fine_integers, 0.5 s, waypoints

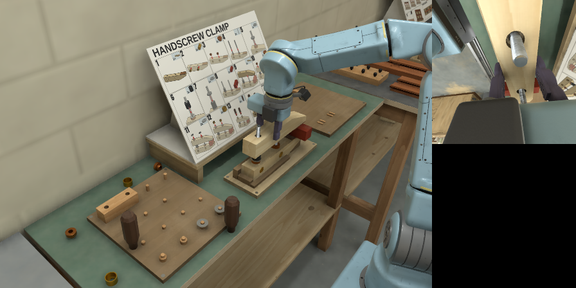R 439 0 125, 0 -1 -100, 100 0 0, 39. Base. Camera 15 723 665, 54 -62 -57, -76 -65 0
43942,42,12506,22225,22134,-99,3949,0,0,0

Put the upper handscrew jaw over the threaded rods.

44013,-39,12006,22285,22196,-87,5450,-3,17,1
